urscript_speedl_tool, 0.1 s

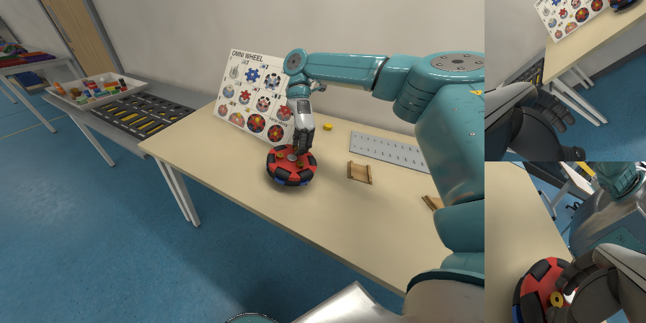R 169 313 385, -1 100 -4, 1 -4 -100, 27, tips 15 26 124, 24 68 125, 6 68 126. L -428 236 9, 0 100 0, -22 0 -98, 31, tips 15 -24 125, 24 -70 126, 6 -70 125. Base. Head -23 44. Camera 408, 0 70 72, 100 0 0

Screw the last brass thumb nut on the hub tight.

speedl(in_tool([0.001, -0.003, 0.019, 0.01, 0.05, -0.97]), a=5) # right
rq_move(184) # right
set_thumb([0.000, 0.000, 0.000]) # right
set_index([0.000, 0.000, 0.000]) # right
set_middle([0.000, 0.000, 0.000]) # right
speedl(in_tool([0.000, 0.000, 0.000, 0.00, 0.00, 0.00]), a=5) # left
rq_move(172) # left
set_thumb([0.000, 0.000, 0.000]) # left
set_index([0.000, 0.000, 0.000]) # left
set_middle([0.000, 0.000, 0.000]) # left
set_base([0.000, 0.000, 0.00])
set_head([0.00, 0.00])
